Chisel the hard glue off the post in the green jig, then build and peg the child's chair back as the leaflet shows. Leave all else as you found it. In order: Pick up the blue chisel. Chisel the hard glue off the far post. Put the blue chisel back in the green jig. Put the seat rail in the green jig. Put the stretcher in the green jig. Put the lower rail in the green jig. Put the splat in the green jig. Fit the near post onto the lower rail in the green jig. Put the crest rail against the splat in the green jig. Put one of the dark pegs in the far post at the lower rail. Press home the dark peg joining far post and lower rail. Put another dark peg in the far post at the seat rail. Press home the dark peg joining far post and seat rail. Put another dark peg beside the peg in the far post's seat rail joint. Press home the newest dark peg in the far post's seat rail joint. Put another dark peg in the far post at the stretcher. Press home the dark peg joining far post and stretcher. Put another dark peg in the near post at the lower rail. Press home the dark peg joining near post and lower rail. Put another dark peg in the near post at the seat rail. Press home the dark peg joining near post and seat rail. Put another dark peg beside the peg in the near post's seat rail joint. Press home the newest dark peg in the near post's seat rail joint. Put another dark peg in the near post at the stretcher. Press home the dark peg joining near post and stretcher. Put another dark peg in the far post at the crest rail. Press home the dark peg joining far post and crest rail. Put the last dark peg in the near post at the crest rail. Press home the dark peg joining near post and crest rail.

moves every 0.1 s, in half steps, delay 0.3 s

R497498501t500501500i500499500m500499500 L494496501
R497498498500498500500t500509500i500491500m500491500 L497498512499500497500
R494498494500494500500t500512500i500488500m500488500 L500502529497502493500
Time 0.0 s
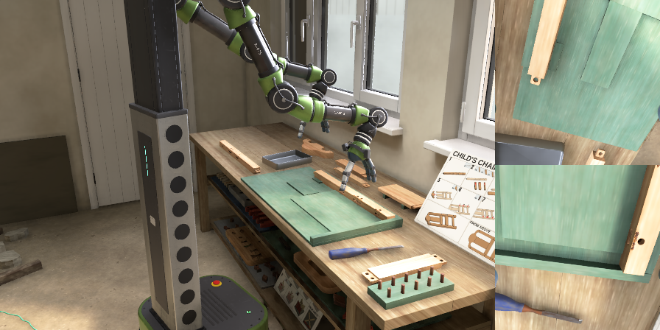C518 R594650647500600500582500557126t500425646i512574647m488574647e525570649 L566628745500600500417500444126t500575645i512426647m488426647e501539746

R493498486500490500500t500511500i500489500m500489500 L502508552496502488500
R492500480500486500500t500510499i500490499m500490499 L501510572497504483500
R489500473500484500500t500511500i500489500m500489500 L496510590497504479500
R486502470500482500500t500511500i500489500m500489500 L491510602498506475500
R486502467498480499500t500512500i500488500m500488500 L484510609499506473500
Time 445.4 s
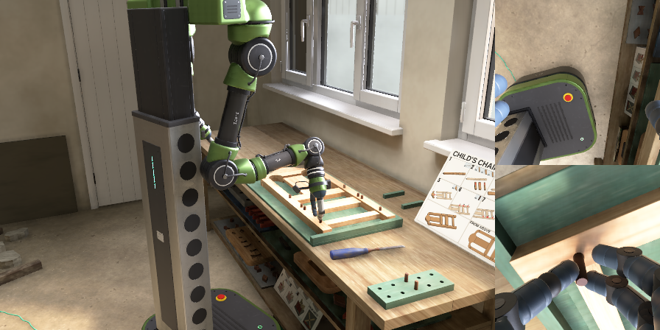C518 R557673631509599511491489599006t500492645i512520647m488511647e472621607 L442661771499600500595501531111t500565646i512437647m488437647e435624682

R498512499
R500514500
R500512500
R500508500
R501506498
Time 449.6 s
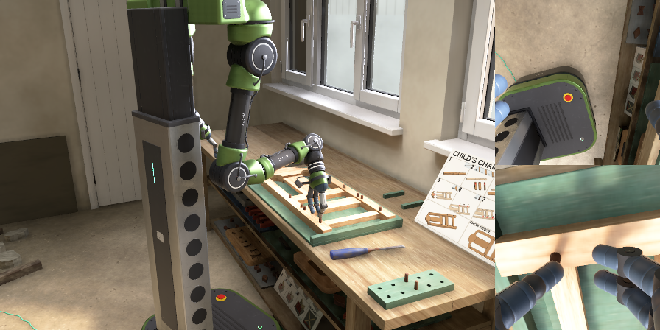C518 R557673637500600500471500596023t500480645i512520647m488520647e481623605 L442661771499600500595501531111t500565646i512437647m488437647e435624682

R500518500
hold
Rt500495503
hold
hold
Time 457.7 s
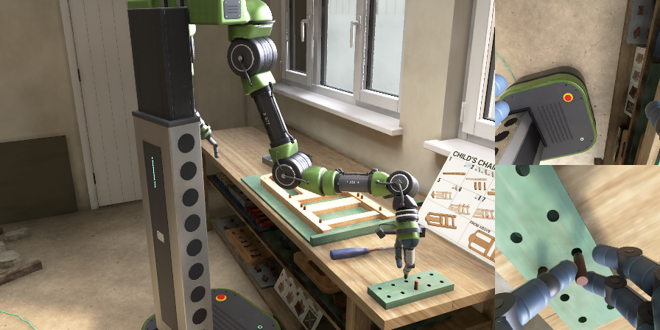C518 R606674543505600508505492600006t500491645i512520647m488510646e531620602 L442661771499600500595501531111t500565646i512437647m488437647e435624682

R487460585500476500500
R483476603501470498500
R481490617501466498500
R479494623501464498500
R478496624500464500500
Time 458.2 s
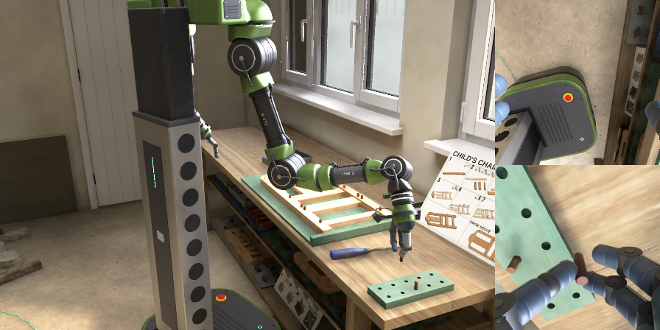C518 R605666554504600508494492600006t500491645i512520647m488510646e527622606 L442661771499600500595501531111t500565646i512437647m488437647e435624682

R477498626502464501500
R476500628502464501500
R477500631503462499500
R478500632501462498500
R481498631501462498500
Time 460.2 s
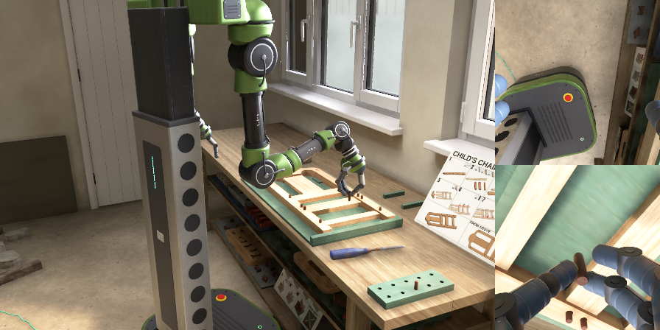C518 R590664662496600508410493543006t500491645i512520647m488510646e504627621 L442661771499600500595501531111t500565646i512437647m488437647e435624682

R480494630502464501500
R481494628502464501500
R481498628503462499500
R481498628503462499500
R482498627501464498500
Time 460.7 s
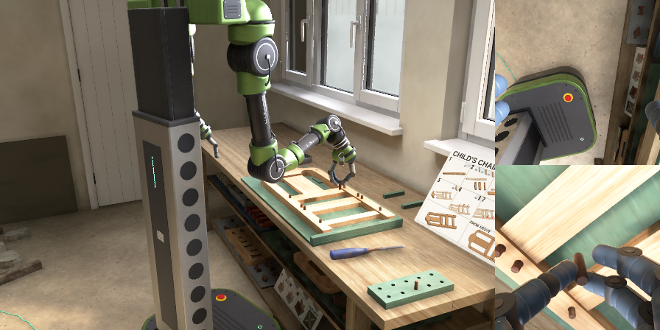C518 R586664690494600506402493518006t500491645i512520647m488510646e511626629 L442661771499600500595501531111t500565646i512437647m488437647e435624682

R483496625501464498500
R483498628503464499500
R482498627502464501500
R483496625502464501500
R482496622501464498500
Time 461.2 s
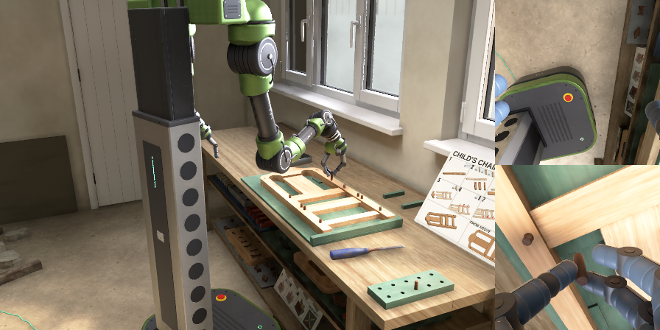C518 R583664714493600505400493493006t500492645i512520647m488510646e519623642 L442661771499600500595501531111t500565646i512437647m488437647e435624682

R478496622503462499500
R477498623503462499500
R478498624503464499500
R481506621501466498500
R483518611501470498500
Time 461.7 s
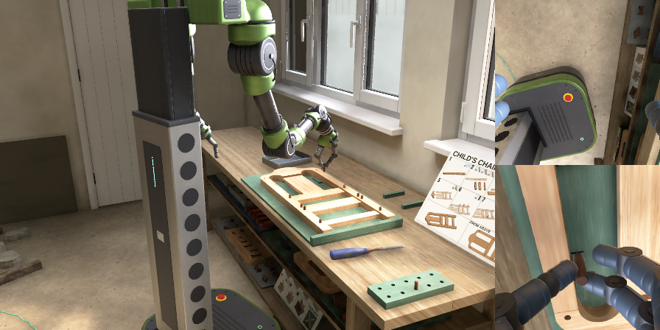C518 R579664743492600502407493464006t500492645i512520647m488510646e524615659 L442661771499600500595501531111t500565646i512437647m488437647e435624682

R483528592503474499500
R487530571503478499500
R491524547503486499500
R496514524
hold
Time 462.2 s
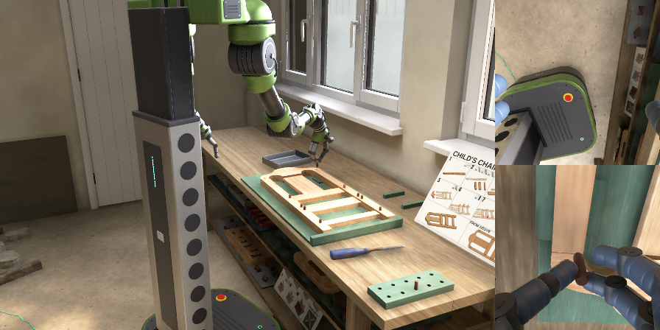C518 R575667767491600501417493444006t500492645i512520647m488510646e529602677 L442661771499600500595501531111t500565646i512437647m488437647e435624682

hold
hold
hold
hold
hold
R501498496
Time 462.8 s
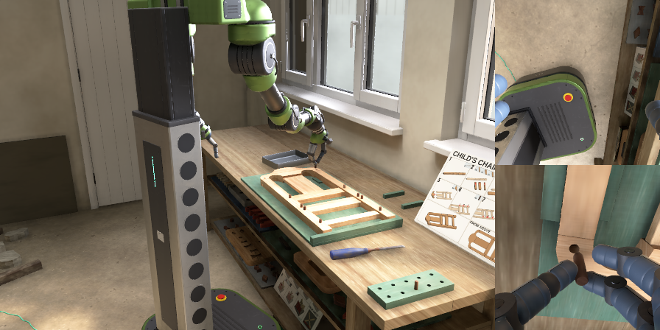C518 R574670772492600501420494440006t500492645i512520647m488510646e530596683 L442661771499600500595501531111t500565646i512437647m488437647e435624682

hold
hold
R499498494
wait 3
R501502498498498499500
R503504499
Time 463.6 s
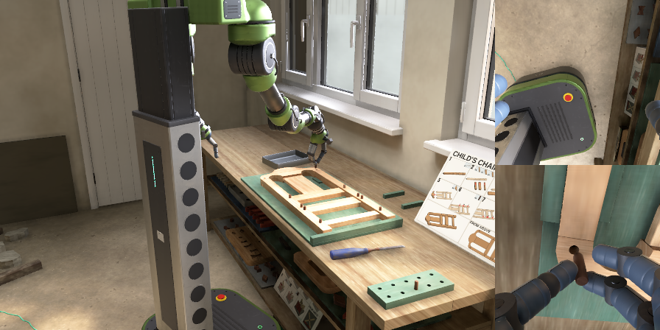C518 R574670772492600501420494440006t500492645i512520647m488510646e530597683 L442661771499600500595501531111t500565646i512437647m488437647e435624682

R506504499496500499500
R506504499496500499500
hold
R501500498498500499500
R499498497
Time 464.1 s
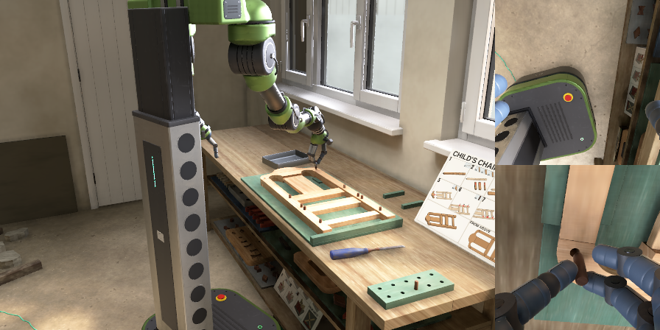C518 R575671772492600499420493440006t500492645i512520647m488510646e530596684 L442661771499600500595501531111t500565646i512437647m488437647e435624682

hold
hold
R498500499
R499502502501500498500
hold
R500502500
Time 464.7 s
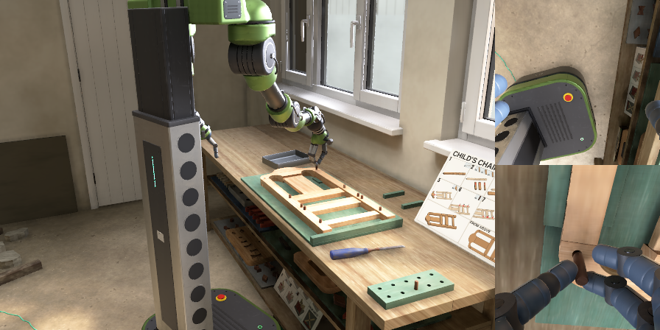C518 R575671772493600498420493440006t500492645i512520647m488510646e531594685 L442661771499600500595501531111t500565646i512437647m488437647e435624682

R501502498
R502506497
R501508496
R501508496
R499508497
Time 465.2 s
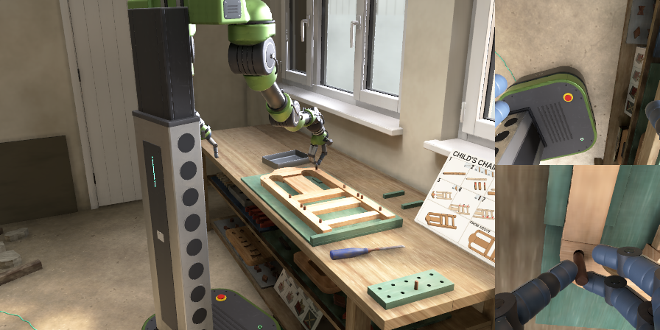C518 R575672772493600498420494440006t500492645i512520647m488510646e531593686 L442661771499600500595501531111t500565646i512437647m488437647e435624682

hold
R499502497
hold
hold
R499502497
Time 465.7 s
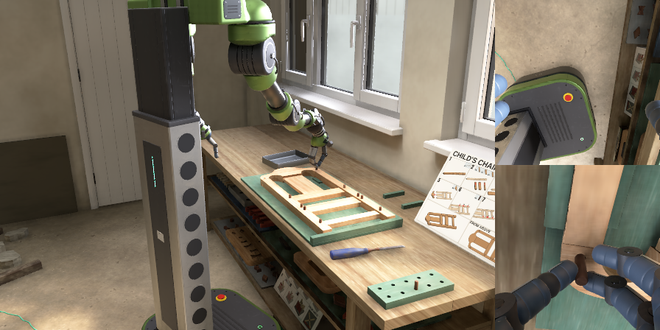C518 R576674772493600498420494440006t500492645i512520647m488510646e532592686 L442661771499600500595501531111t500565646i512437647m488437647e435624682

hold
R501504498
R501506498
R499508497
R499506497
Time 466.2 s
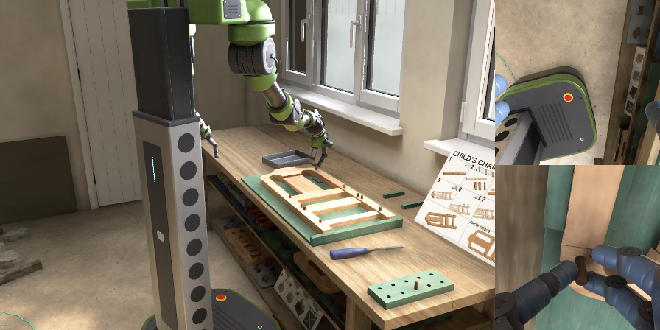C518 R576675772493600498420494440006t500492645i512520647m488510646e532592687 L442661771499600500595501531111t500565646i512437647m488437647e435624682

R499504497
R501504498
hold
hold
hold
